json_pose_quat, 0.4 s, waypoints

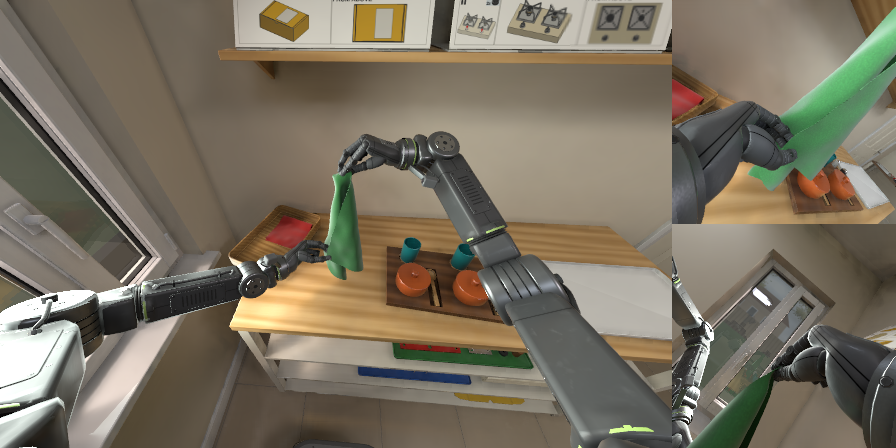R 561 19 1296, -14 81 -57, -10 57 82, 0, tips 10 34 106, 20 40 105, 4 42 107, -8 36 47, -18 35 43. L 532 56 1059, 3 -98 -17, -100 -3 0, 8, tips 13 -29 104, 20 -49 105, 5 -49 105, -8 -34 56, -18 -33 50. Base. Head 4 42. Camera 138 7 1528, 74 5 -67, 7 -100 0
{"right": {"position": [0.561, 0.019, 1.296], "rotation": [0.041, 0.076, -0.884, -0.460], "gripper": 0.000, "thumb": [0.010, 0.034, 0.106], "index": [0.020, 0.040, 0.105], "middle": [0.004, 0.042, 0.107], "ring": [-0.008, 0.036, 0.047], "little": [-0.018, 0.035, 0.043]}, "left": {"position": [0.532, 0.056, 1.059], "rotation": [0.447, 0.550, -0.532, 0.463], "gripper": 0.008, "thumb": [0.013, -0.029, 0.104], "index": [0.020, -0.049, 0.105], "middle": [0.005, -0.049, 0.105], "ring": [-0.008, -0.034, 0.056], "little": [-0.018, -0.033, 0.050]}, "base": [0.000, 0.000, 0.000], "head": [0.070, 0.732]}

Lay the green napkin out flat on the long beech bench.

{"right": {"thumb": [0.015, 0.059, 0.097], "index": [0.017, 0.030, 0.100], "middle": [0.004, 0.029, 0.100], "ring": [-0.008, 0.035, 0.047], "little": [-0.018, 0.034, 0.043]}, "left": {"position": [0.532, 0.057, 1.059], "gripper": 0.000, "thumb": [0.013, -0.035, 0.103], "index": [0.019, -0.046, 0.104], "middle": [0.005, -0.045, 0.104], "ring": [-0.008, -0.034, 0.055], "little": [-0.018, -0.033, 0.049]}}
